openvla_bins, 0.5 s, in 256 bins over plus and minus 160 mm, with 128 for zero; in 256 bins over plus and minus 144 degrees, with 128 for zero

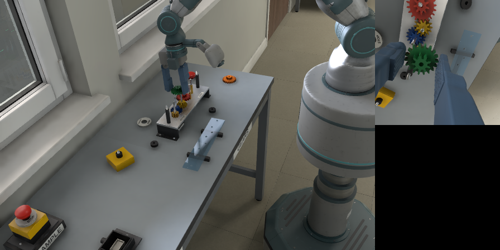R -12 -122 1300, 16 81 56, 89 13 -44, 47. Base. Camera 858, -8 -79 -61

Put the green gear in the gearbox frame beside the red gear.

155 95 187 128 127 127 117 128 128 128
